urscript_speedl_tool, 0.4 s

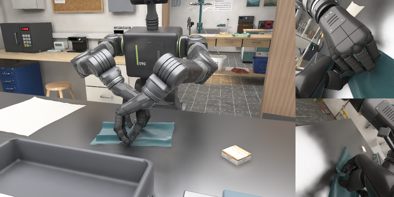R -43 324 678, 0 98 -21, 98 -3 -18, 17, tips 14 31 125, 21 63 126, 4 63 125, -13 64 122, -28 64 110. L -52 323 584, -5 98 -20, 98 2 -18, 0, tips 16 -43 123, 21 -58 125, 4 -54 124, -12 -51 122, -27 -53 109. Camera 340, 0 33 94, 100 1 0

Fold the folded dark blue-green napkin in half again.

speedl(in_tool([0.000, 0.002, -0.003, 0.00, 0.00, 0.00]), a=5) # right
rq_move(255) # right
set_thumb([0.000, 0.016, 0.000]) # right
set_index([0.000, -0.019, 0.001]) # right
set_middle([0.000, -0.014, 0.000]) # right
set_ring([0.000, -0.014, 0.000]) # right
set_little([0.000, -0.018, 0.000]) # right
speedl(in_tool([0.000, 0.001, 0.001, 0.00, 0.00, 0.00]), a=5) # left
rq_move(255) # left
set_thumb([0.000, 0.000, 0.000]) # left
set_index([0.000, 0.000, 0.000]) # left
set_middle([0.000, 0.000, 0.000]) # left
set_ring([0.000, 0.000, 0.000]) # left
set_little([0.000, 0.000, 0.000]) # left
